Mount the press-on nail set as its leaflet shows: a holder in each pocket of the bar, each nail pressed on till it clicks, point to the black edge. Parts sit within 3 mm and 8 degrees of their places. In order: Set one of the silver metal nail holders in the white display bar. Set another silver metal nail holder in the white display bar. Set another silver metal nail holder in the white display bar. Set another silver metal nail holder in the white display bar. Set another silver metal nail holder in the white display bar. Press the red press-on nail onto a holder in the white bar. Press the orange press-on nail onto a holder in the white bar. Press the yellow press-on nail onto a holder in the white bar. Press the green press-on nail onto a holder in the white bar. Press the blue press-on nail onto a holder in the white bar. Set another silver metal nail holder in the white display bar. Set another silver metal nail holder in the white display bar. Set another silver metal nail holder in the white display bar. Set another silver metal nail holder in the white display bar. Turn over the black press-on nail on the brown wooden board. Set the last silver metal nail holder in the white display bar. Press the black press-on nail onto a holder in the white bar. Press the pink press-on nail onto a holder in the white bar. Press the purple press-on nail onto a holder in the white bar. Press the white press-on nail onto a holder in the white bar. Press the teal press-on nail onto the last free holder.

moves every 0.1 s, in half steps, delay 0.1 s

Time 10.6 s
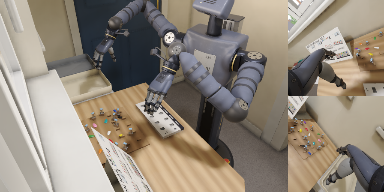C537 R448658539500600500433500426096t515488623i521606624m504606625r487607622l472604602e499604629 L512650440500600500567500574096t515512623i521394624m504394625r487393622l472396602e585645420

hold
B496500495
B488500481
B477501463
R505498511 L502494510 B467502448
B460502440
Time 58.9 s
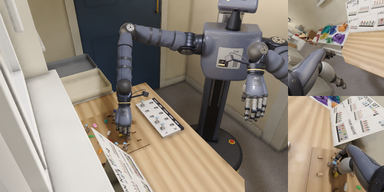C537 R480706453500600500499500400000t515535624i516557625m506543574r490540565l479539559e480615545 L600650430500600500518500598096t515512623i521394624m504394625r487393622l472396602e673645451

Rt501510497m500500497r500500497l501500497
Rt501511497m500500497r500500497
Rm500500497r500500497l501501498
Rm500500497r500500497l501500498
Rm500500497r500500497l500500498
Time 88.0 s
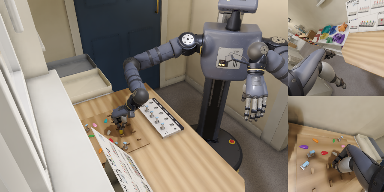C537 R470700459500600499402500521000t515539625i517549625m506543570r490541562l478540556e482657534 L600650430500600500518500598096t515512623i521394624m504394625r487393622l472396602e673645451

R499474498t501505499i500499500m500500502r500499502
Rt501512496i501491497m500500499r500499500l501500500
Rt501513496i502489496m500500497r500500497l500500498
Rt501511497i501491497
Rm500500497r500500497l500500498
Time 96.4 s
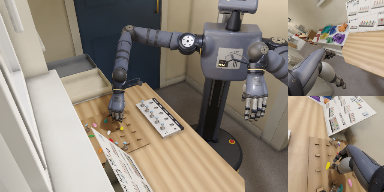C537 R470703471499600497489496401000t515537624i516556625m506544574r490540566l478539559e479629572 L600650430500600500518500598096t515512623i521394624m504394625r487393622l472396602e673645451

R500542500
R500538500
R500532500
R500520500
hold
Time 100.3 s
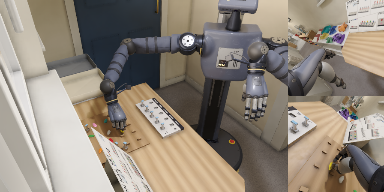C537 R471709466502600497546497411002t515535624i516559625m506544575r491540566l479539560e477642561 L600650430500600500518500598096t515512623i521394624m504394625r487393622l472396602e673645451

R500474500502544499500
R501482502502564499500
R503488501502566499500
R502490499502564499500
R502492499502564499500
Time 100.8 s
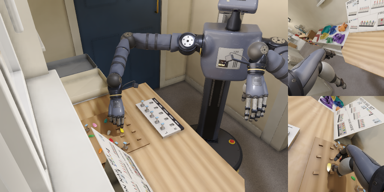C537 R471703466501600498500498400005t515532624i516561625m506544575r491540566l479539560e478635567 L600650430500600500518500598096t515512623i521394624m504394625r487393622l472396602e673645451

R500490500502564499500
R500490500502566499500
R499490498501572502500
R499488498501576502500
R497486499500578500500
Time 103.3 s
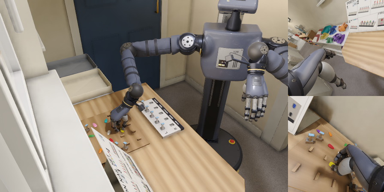C537 R468713467500600500410500456005t515532624i516561625m506544575r491540566l479539560e478648557 L600650430500600500518500598096t515512623i521394624m504394625r487393622l472396602e673645451

R500506500
R500506500
hold
Rt500499501
hold
Rt500503501i500498501
Rt500505500i500497500
Rt500506500i500495500
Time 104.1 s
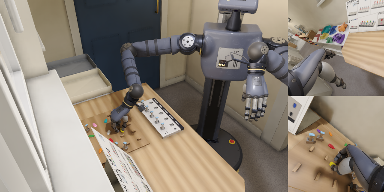C537 R468713467500600500410500456004t515534625i516561626m506544575r491540566l479539560e478648556 L600650430500600500518500598096t515512623i521394624m504394625r487393622l472396602e673645451

Rt500506500i500495500
Rt500507499i500495500
Rt501508499i501495500
Rt501507498i500497499
Rt501509497i501496498m500500497r499500498l500500498
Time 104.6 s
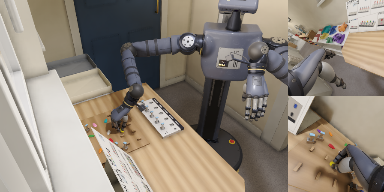C537 R469713467500600500410500456000t514537626i516554626m506544575r491540566l479539560e478648556 L601650430500600500518500598096t515512623i521394624m504394625r487393622l472396602e673645451

Rr500500497
Rt501509498i501495499m500500497r500500497l501500497
Rm500500497r500501498l501501498
Rm500500497r500501498l500501498
R498506501
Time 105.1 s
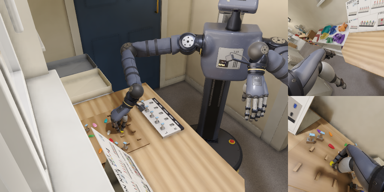C537 R469713467500600500410500456000t514538625i516555626m506544570r490541562l479540556e478648556 L600650430500600500518500598096t515512623i521394624m504394625r487393622l472396602e673645451

R501506502
R502506504
R502506504
R503504503
R504504505
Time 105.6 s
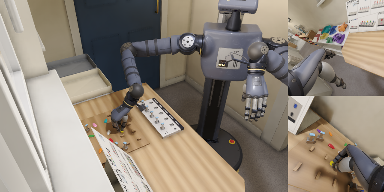C537 R469713467500600500410499456000t514539625i516556626m506544569r490541561l478540555e478648557 L600650430500600500518500598096t515512623i521394624m504394625r487393622l472396602e673645451

R504502505
R504502505501500502500
R507502506495500513500
R511502506487500525500
R514500507483500531500
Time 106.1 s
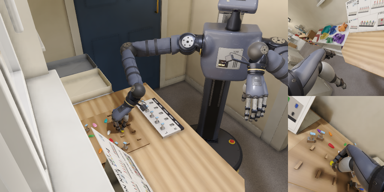C537 R470713468493600497411492456000t514540625i516556627m506544569r490541561l478540555e478647558 L600650430500600500518500598096t515512623i521394624m504394625r487393622l472396602e673645451

R514500507484500533500
R511502506484500533500
R511504504484500529500
R511504504488500518500
R508506503
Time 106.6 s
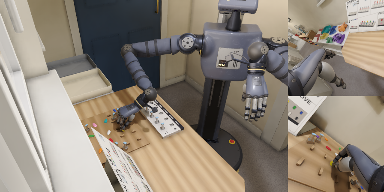C537 R472712469465592483418461459000t514543624i516555626m506544569r490541561l478540555e478651557 L600650430500600500518500598096t515512623i521394624m504394625r487393622l472396602e673645451

R508506503
R509506505
R511506504
R511506504
hold
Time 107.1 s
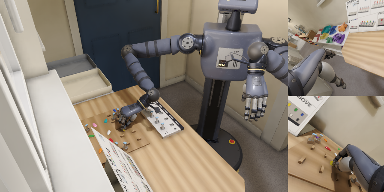C537 R473712470463591482418459460000t515545623i516556626m506544569r490541561l478540555e478651557 L600650430500600500518500598096t515512623i521394624m504394625r487393622l472396602e673645451

hold
hold
R503504501506500489500i500496499
R503504503512500477500i500499500
R503502503516500471500t500498500i500501500
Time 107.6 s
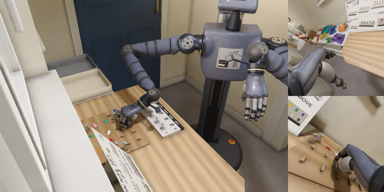C537 R474712470468593484416464459000t515546623i516558627m506544569r490541561l478540555e478649558 L600650430500600500518500598096t515512623i521394624m504394625r487393622l472396602e673645451

R503502503519500468500t500496500i501500499
R500496500516500471500t500494500i500503499
R502492499513500475500t500484501i499509498m500500502r500500502l500500502
R500488500510500478500t500484501r500499503
R500482500508500483500t500489501i499505500m500500502
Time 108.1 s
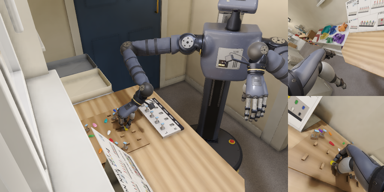C537 R476712471494600497410493456005t515534624i516564625m506544570r490541562l478540556e478646559 L600650430500600500518500598096t515512623i521394624m504394625r487393622l472396602e673645451

R500472500505500491500m500500502r500500502l500500502
R498464501m500500502r500500502
R498452501m500500502
R499442498m500500502l501499501
R500450500
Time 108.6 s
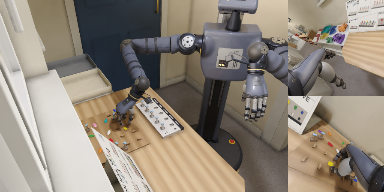C537 R475702471499600500410500456014t515527624i515567626m506544573r490540566l478540559e477642560 L600650430500600500518500598096t515512623i521394624m504394625r487393622l472396602e673645451

R502466499
R502484499
R500494500
hold
hold
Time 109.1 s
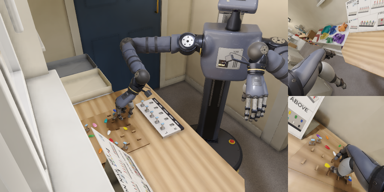C537 R476695471500600500410500456013t515527625i515567626m506544574r490540566l479539560e477642560 L600650430500600500518500598096t515512623i521394624m504394625r487393622l472396602e673645451

R492518497502496495500t500505500i500494500
R485536496503494492500
R488548497503496492500t500505500i501494500
R493552499502498495500t500502499i501496499
R498550501t500506498i501492498m500500499r500500499l500500499
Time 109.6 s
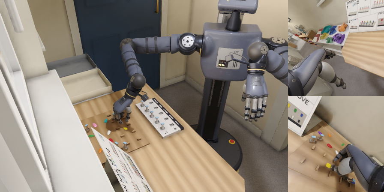C537 R473705470505600503412506453004t515533624i516560626m506544574r490540566l479539560e477643560 L600650430500600500518500598096t515512623i521394624m504394625r487393622l472396602e673645451

R501542502t500501499i500497499m500500501r499500500l499500500
R500528500t500504499i500495499m500500499r500500499l500500499
R500514500t501507499i501493498m500500497r500500497l501500497
R500508500t501508498i501492497l501501497
R500508500t500496502i499507502m500500502r500500502l500500502
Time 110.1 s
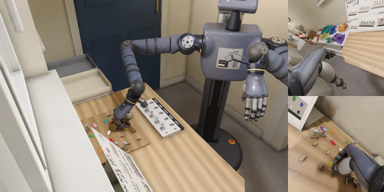C537 R473712470505600503412506453000t516539623i517551623m506544571r490540563l479539557e477645559 L600650430500600500518500598096t515512623i521394624m504394625r487393622l472396602e673645451

R500508500t499495502m500500502r500500502l500500502
R502508499m500500502r500500502l500500502
Rm500500501l500500501
Rt500498500r500500501
R497504499
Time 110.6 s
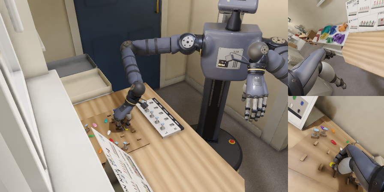C537 R473713470505600502412505453001t515536624i516559626m507544574r490540566l479539560e478646559 L600650430500600500518500598096t515512623i521394624m504394625r487393622l472396602e673645451

R496504500
R495504498t501498501
R495504498
hold
Rt501501500
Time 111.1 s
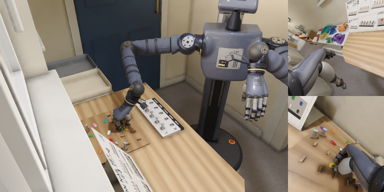C537 R473713470505600502412506453004t514532625i516559626m507544574r490540566l479539560e478646558 L600650430500600500518500598096t515512623i521394624m504394625r487393622l472396602e673645451

hold
Rt501502500
Rt501503499i500498499
Rt501507498i501494498m500500499r500501499l500500499
R498506501t501510497i501491497m500500497r500500497l500500497
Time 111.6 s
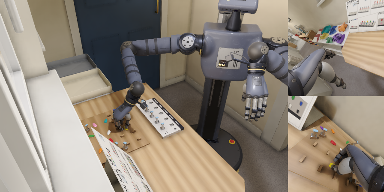C537 R473713470505600502412506453002t514533624i516557625m507544574r490540566l479539559e478646558 L600650430500600500518500598096t515512623i521394624m504394625r487393622l472396602e673645451

Rt501511497i501492498l501500497
Rt502512497i501494498m500500497r500500497l501501497
Rt501506499i500499500m500500497r500500497l501501498
Rm500500497l500500498
R499502498500500500500t501506498i500499500m500500497r500501498l500500498
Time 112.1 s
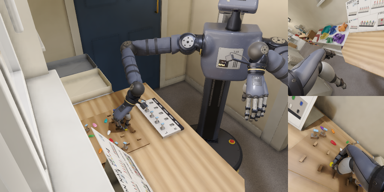C537 R473713470505600502412506453000t514537624i517552624m507544569r491540561l479540555e478646558 L600650430500600500518500598096t515512623i521394624m504394625r487393622l472396602e673645451

Rt501507498i500498499
Rm500500498l500501499
R498502501r499501499
R500500500
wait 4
R498502501t501503499i500499500m500500501r500500501l500500501
R496504502t501499500i500502501m500500502r500500502l501499502
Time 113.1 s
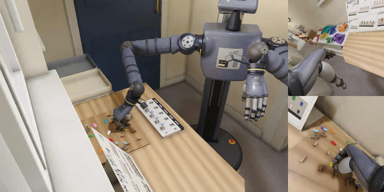C537 R473713470505600502412506453000t515540623i517552624m507544566r490541559l478541554e478646559 L600650430500600500518500598096t515512623i521394624m504394625r487393622l472396602e673645451

R494506501505500496500t500496501i499505502m500501504l500499503
R490506498508500488500t500496501i499506501m499501504r500498504l500500503
R495506498506500489500t499496501m500500502l500500503
R501506502501500497500t499496501m500500502r500499503
R507506506498500505500m500500502r500500502
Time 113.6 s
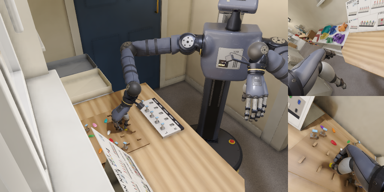C537 R472713469511599505412512453001t515536624i516558625m506545571r490540564l478540558e478646558 L600650430500600500518500598096t515512623i521394624m504394625r487393622l472396602e673645451

R510508507497500508500l500499501
R510506507493500514500m500499501
R510502507489500520500m500499501
R509502505492500517500
Rm500499501
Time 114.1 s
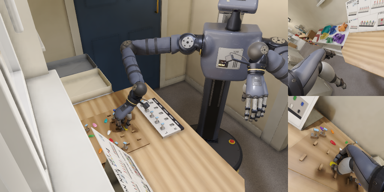C537 R474713471498600499412497453002t515534625i516559625m506544573r490540566l478539559e478646559 L600650430500600500518500598096t515512623i521394624m504394625r487393622l472396602e673645451

hold
hold
Rt501500500
R502502499498500501500
R505500502497500503500t501501500
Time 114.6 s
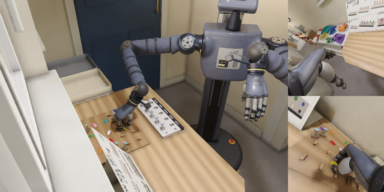C537 R474714470497600498412497453002t514534625i516559625m506543574r490540566l478539559e478646559 L600650430500600500518500598096t515512623i521394624m504394625r487393622l472396602e673645451

R509498505495500509500
R509496505495500509500
R509496505495500509500
R509496505495500509500
R509496505495500509500
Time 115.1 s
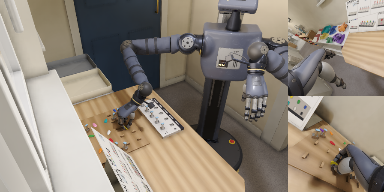C537 R476713471489599494412488453001t515535625i516559625m506543574r490540566l478539559e478645560 L600650430500600500518500598096t515512623i521394624m504394625r487393622l472396602e673645451

R509496505495500509500
R509498505495500509500
R510498507497500508500
R512500508498500505500
R511500506496500506500
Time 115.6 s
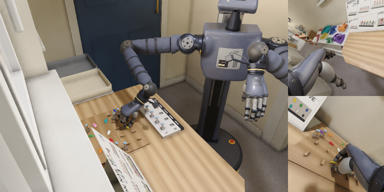C537 R478712473482598490414480454001t515535625i516559625m506543574r490540566l478539559e478646560 L600650430500600500518500598096t515512623i521394624m504394625r487393622l472396602e673645451

R509500505496500506500
R505498502497500503500
R503500501
hold
hold
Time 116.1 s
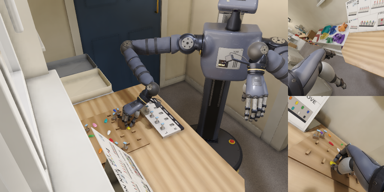C537 R479712474479597488414476454001t515535625i516559625m506543574r490540566l478539559e478646560 L600650430500600500518500598096t515512623i521394624m504394625r487393622l472396602e673645451

hold
R500496500t500502500
R500478500t500503499i500499500l501500500
R499458498t500507498i501495499m500500498r500501499l501500499
R496448495501500497500t500501500i499500500m500501500r500501501l501500500
R492446491504502494500t500504499i500497499m500500499r500501500
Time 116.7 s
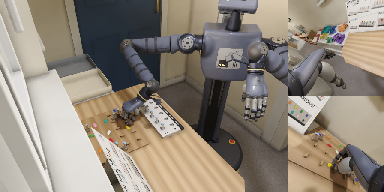C537 R479705473480597489414477454000t515539624i516556625m506543573r490540565l479539559e477643562 L600650430500600500518500598096t515512623i521394624m504394625r487393622l472396602e673645451

R485452485504502494500t500498501i500500501m500500501r500500501l500500501
R480460480504502494500t500501499i500498499
R478470475505502491500t500498501i500500501
R474478470505502491500
R465486461505504491500
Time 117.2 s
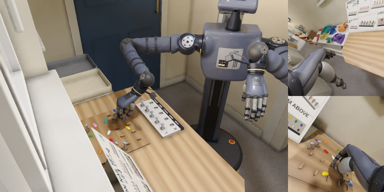C537 R473695467487599493412485455000t515538624i516556626m506543574r490540566l479539560e477644559 L600650430500600500518500598096t515512623i521394624m504394625r487393622l472396602e673645451

R458492453505504491500
R455500448504504489500
R454506450504504489500
R459512457504502494500
R466518467
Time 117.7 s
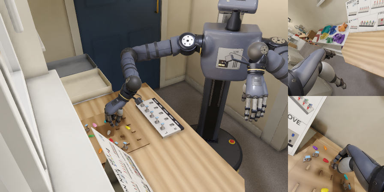C537 R462695455496600498409496458000t515538625i516556626m506543574r490540566l479539560e479653547 L600650430500600500518500598096t515512623i521394624m504394625r487393622l472396602e673645451

R478524479
R490524491
R497516499
hold
hold
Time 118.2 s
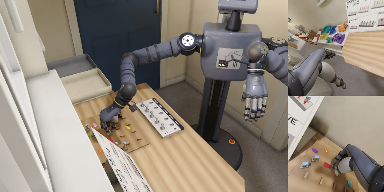C537 R459700452496600498409496458000t515538625i516556626m506543574r490540566l479539560e480656544 L600650430500600500518500598096t515512623i521394624m504394625r487393622l472396602e673645451

hold
R497516497
R494534496500502500500
R495544498
R498544496e502506495
R500540500e502506499
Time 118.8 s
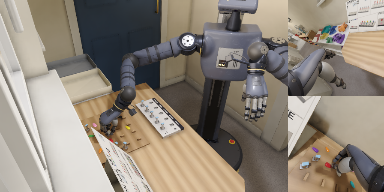C537 R457707451496600499409496459000t515538625i516556626m506543574r490540566l479539560e480658544 L600650430500600500518500598096t515512623i521394624m504394625r487393622l472396602e673645451

R501534502e503508501
R501522502
hold
hold
hold
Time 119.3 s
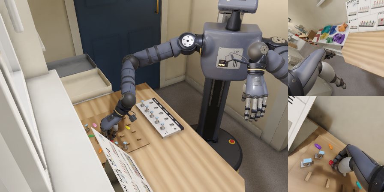C537 R457713451496600498409495459000t515538625i516556626m506543574r490540566l479539560e481659544 L600650430500600500518500598096t515512623i521394624m504394625r487393622l472396602e673645451

R500502500
hold
R500504500t500500499i500501499
R501504502500502500500
R508502509500510500500t499500500
R514502516500516500500
R518502521500520500500t500503499i500495499m500500499r500500499l500500499
R519504522500520500500t501505498i501493498m500500497r500500497l500500497
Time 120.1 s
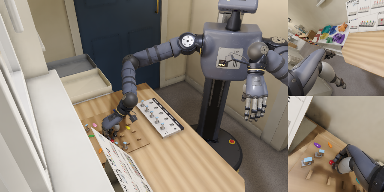C537 R459714453496600498406495467000t515539624i516557625m506544574r490540566l479539560e481660544 L600650430500600500518500598096t515512623i521394624m504394625r487393622l472396602e673645451

R518504521500520500500
R518504521502520499500i501494498m500500497r500500497l501500497
R520504520502520499500t500506499i501493498m500500497r500500497
R520504520500520500500t500507498i501492497m500500497r500500497l501501498
R519504522500520500500t501508497i502491497m500500497r500500497l500501498
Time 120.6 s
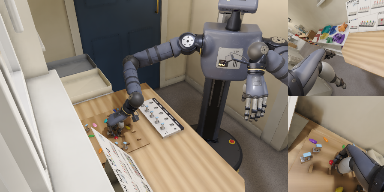C537 R464714459495600499401495485000t515540624i516555625m506544570r490540561l479539555e481661544 L600650430500600500518500598096t515512623i521394624m504394625r487393622l472396602e673645451

R519506522502520499500t501507497i501493497m500500497r500500497l500501498
R520506520502520499500t501506498i501494498m500500497r500501497l500501498
R519504518502518499500t500504499i500496499m500500497
R512506512502512499500m500501499r500502499
Rt500503499r500501501
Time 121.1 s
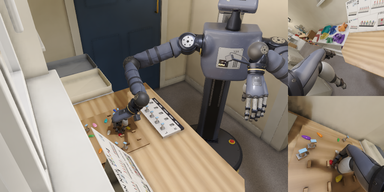C537 R469713464495600500400495503000t516541623i516554625m507544565r490541558l479541552e482663543 L600650430500600500518500598096t515512623i521394624m504394625r487393622l472396602e673645451

R501506502m500500501l500500501
hold
R500498500500500500500
R500486500t500501499i500499499m500500502r500500501l501499501
R498470501t500496500i500504500m500501504r499500503l500500502
R500446500502500499500t500493501i499507501m500501505r500499504l501498504
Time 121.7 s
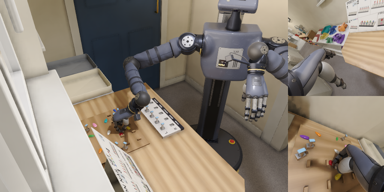C537 R469712464495600500400495504000t515540623i517554624m507544567r490542559l479540554e481662543 L600650430500600500518500598096t515512623i521394624m504394625r487393622l472396602e673645451

R502430499
R502434499r500500502l500498503
R502448499m500500502r500500502l500500502
R502472499r500500502
R501492502r500500502l500501501
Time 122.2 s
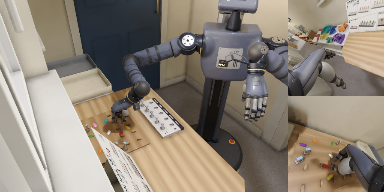C537 R469696464495600500400495504004t515534624i516560625m507545572r490541564l479539559e481658542 L600650430500600500518500598096t515512623i521394624m504394625r487393622l472396602e673645451

Rm500499501
R500500500r500499501
Ri500501500
Rt499495502i499507502
Rt499481503i498522503
Rt500466501i499534500
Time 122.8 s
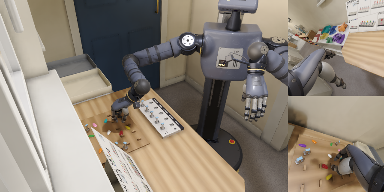C537 R469696464495600501400495504016t515527626i514570628m507544573r490540566l479539559e480658542 L600650430500600500518500598096t515512623i521394624m504394625r487393622l472396602e673645451

Rt501463497i500535496m499499501
Rt500473496i501523496
Rt500486497
hold
hold
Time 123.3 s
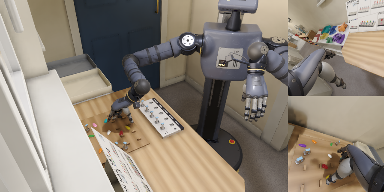C537 R470696464495600501400495504071t515488623i515604624m506543574r490540566l479539559e481658542 L600650430500600500518500598096t515512623i521394624m504394625r487393622l472396602e673645451

R499488498t500504501i500496501
R500480496500496500500t500512501i500488501
R500490496500474500500t500513501i500489500
R499504498502452499500t500511498i500492498
R500508500504436498500t500510493i500491488
